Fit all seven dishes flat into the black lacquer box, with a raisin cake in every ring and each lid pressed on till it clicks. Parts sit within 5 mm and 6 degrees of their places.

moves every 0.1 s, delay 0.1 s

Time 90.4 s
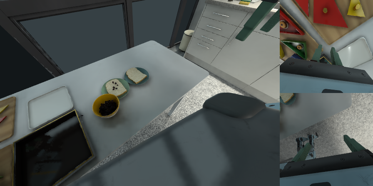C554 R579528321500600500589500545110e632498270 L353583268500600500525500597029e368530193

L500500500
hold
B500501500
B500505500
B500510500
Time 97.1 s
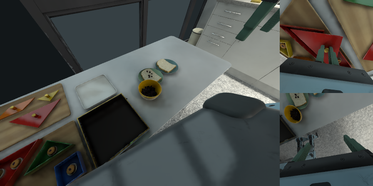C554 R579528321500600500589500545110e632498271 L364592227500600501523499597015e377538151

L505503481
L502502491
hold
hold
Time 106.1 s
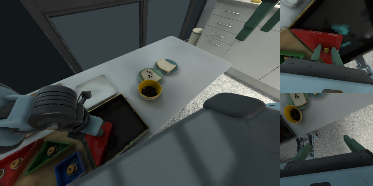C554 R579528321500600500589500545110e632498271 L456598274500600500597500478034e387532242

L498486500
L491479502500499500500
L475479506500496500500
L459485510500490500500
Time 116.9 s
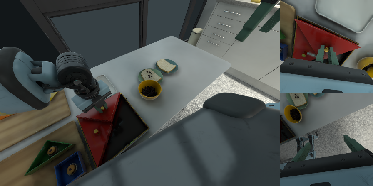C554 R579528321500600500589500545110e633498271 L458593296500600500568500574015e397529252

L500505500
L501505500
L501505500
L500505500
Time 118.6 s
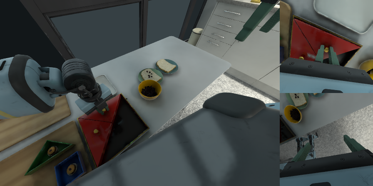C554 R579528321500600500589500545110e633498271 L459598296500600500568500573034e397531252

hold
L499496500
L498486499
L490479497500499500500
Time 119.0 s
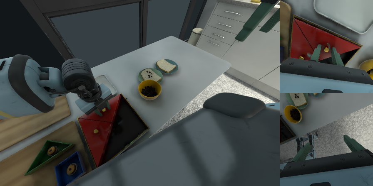C554 R579528321500600500589500545110e633498271 L458595296500600500568500573034e396530251

L474480492500498500500
L459485488500494500500
L450493485500489500500
L447499484500484500500e470498460
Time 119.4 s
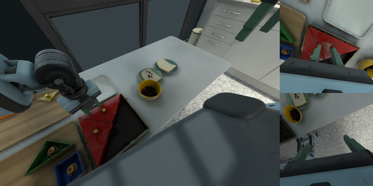C554 R579528321500600500589500545110e633498271 L443589291500600501561500579034e386527240

L446500484500480500500
L447499485500478500500
L447500485499478500500
L447501484499478500500
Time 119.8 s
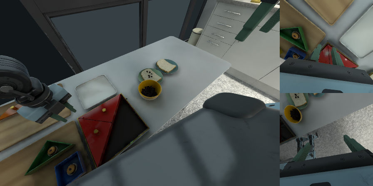C554 R579528321499600500589500545110e633498271 L422588285500600501537499593034e375528222

L446501484499478501500e485501460
L446500484500478501500e489500463
L446499485500478501500e491502465
L447500485500478500500e494504469
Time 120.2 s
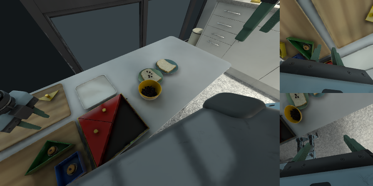C554 R579528321500600500589500545110e633498271 L396589277500600500500500600034e369529205

L446500485500477500500e495504471
L447500485500478501500e497503475
L447500485499478501500
L446500484499478500500
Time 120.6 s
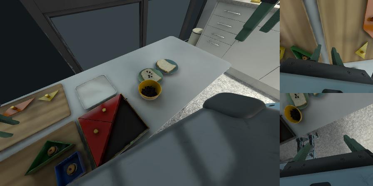C554 R579528321500600500589500545110e633498271 L376589271500600500471500596034e368531194

L446501484500478500500
L447500485500478501500
L447500485500478501500
L446500484500479501500e499499498
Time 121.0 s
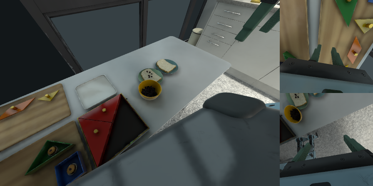C554 R579528321500600500589500545110e633498271 L352589264500600500441500581034e368533189

L446501484500481500500e500498502
L449502486500485500500
L453508487500490501500
L462514490500495501500
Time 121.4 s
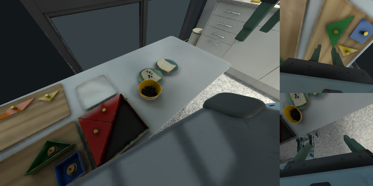C554 R579528321500600500589500545110e633498271 L327590256501600500421500561034e368533191

L478518494
L491516498
L498509500
hold
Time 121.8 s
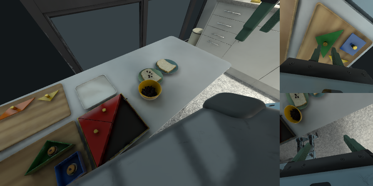C554 R579528321500600500589500545110e633498271 L321596255500600500420500560034e368535194

hold
L502508498
L503515496
L502518496
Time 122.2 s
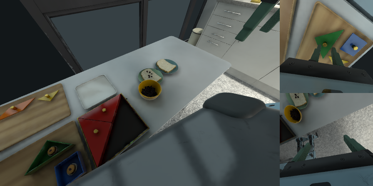C554 R579528321500600500589500545110e632498271 L322599254500600500420500561034e368536193

L500516498
L500510499
hold
L500500500
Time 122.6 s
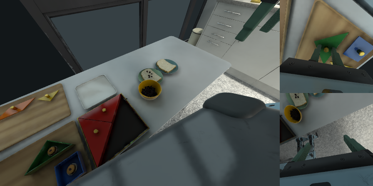C554 R579528321500600500589500545110e633498271 L322604253500600500420500561034e368538192

hold
L500500500500500500466
hold
L500500500
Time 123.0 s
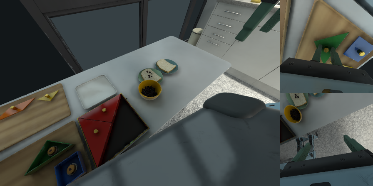C554 R579528321500600500589500545110e633498271 L322604253500600500420500561015e368538192

hold
L500498500
L500488500
L502477500500501500500
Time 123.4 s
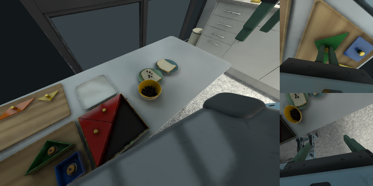C554 R579528321500600500589500545110e633498271 L322600253500600500421500561014e368537192

L513473500500506500500
L525475500500513500500
L529484499500523500500
L528494499500532500500e500496485
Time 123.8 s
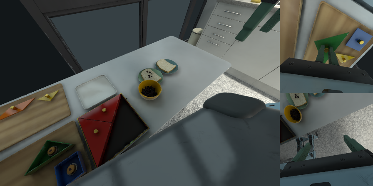C554 R579528321500600500589500545110e632498271 L330592253499600500434499575014e368534186

L526499499500536500500e501498487
L525500500500536500500e500498490
L525501499499536499500
L525500499499537499500
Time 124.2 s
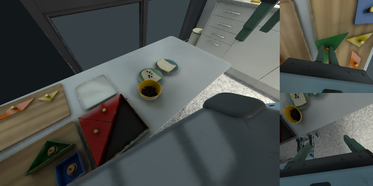C554 R579528321500600500589500545110e632498271 L341592253500600500482500598014e368534181

L524500499500537500500
L524500500501537500500
L525500500500536500500
L525500500500536500500
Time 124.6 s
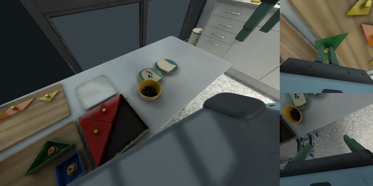C554 R579528321500600500589500545110e633498271 L353592253499600500543500590014e368535178

L524500499500536500500
L524500499500536499500
L524500499500537499500
L524500499500537500500e500497498
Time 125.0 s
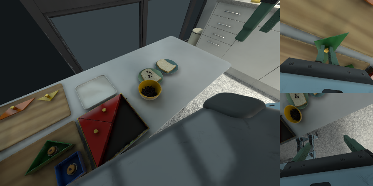C554 R579528321500600500589500545110e633498271 L363592253500600501580500559014e369535176

L524500499500536500500
L524499500500536500500
L525500500499536500500
L525500500500536500500
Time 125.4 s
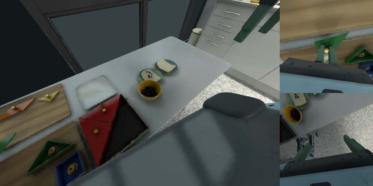C554 R579529321500600500589500545110e633498271 L374593253500600500600500502014e369535176

L524500499500537500500
L525500499500536500500
L530500499500534499500e499497506
L533500499500529499500e498495507
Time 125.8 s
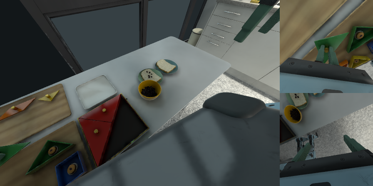C554 R579529321500600500589500545110e633498271 L387593252500600500587500451014e368535177

L529500499500518500500
L522500499500507500500
L512500499
hold
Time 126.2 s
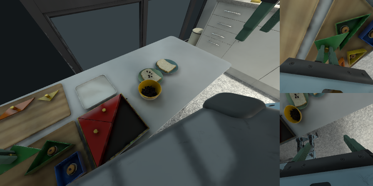C554 R579528321500600500589500545110e632498271 L394592252500600500581500442014e368534179

hold
L500500500
L502500501
L509501503
L518502505
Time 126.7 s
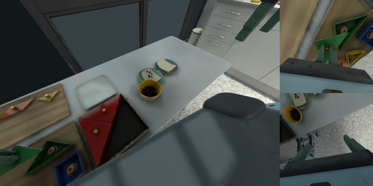C554 R579528321500600500589500545110e633498271 L396593252500600500582500442014e368534181

L525503506
L528503507
L529503508500500499500
L528503507
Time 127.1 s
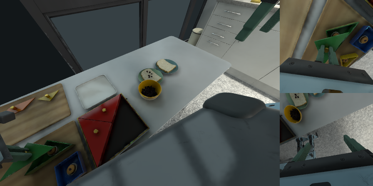C554 R579528321500600500589500545110e632498271 L408594256500600500582500442014e368533190

L521506505
L512509503e502499514
L506509501
L502506501
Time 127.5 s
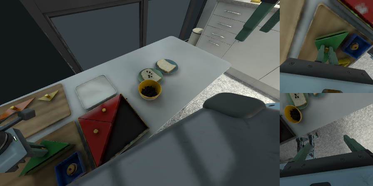C554 R579528321500600500589500545110e633498271 L414597257500600500582500442014e368533196

L500506500
L500505500
L500504500
L500506500
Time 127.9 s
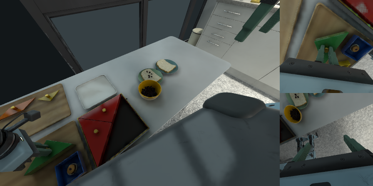C554 R579528321500600500589500545110e632498271 L414599257500600500582500442014e368534196

hold
hold
hold
L499493500
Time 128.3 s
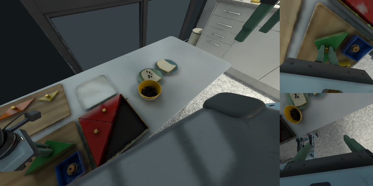C554 R579529321500600500589500545110e632498271 L414599258500600500582500442014e368534197

L500479500500501500500
L502464501500505500500
L508458502500510500500
L520468505500521500500e504483518
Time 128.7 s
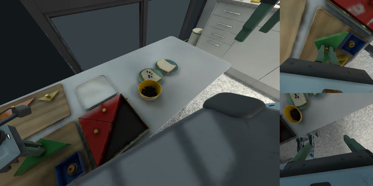C554 R579528321500600500589500545110e633498271 L416586258501600500577500436014e368530197

L532481509500531501500e507483533
L538492511500535501500e508488539
L539497511500536500500e511493541
L539500510500537499500e514496541
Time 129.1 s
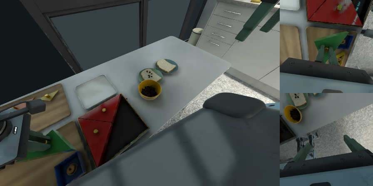C554 R579528321500600500589500545110e632498271 L431581262499600500537500407014e372524212

L539500511500536499500e516496541
L539499511500536499500
L539499511500536500500
L539501510500537500500
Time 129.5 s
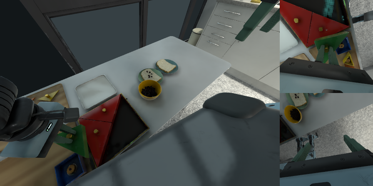C554 R579528321500600500589500545110e633498271 L448581267500600500482500402014e380523231

L539500511500537499500e525500537
L539500511500536499500e527499535
L539500511501536500500e530499534
L539500511501537500500
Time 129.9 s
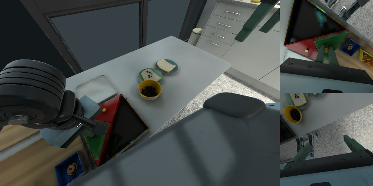C554 R579528321500600500589500545110e633498271 L465581272500600500433500426014e393523247

L539499510500537499500
L541499511500536499500
L543501512501534500500
L544505512501525500500
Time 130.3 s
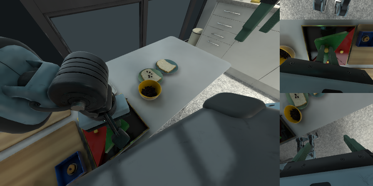C554 R579528321500600500589500545110e633498271 L485581277499600500403499475014e408525259

L541510511500514499500e539505521
L527515508
L513516504
L504511501501500500500
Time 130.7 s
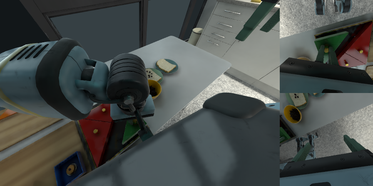C554 R579528321500600500589500545110e632498270 L495586280500600499401500483014e420528266

hold
hold
hold
L500501500
L499503500
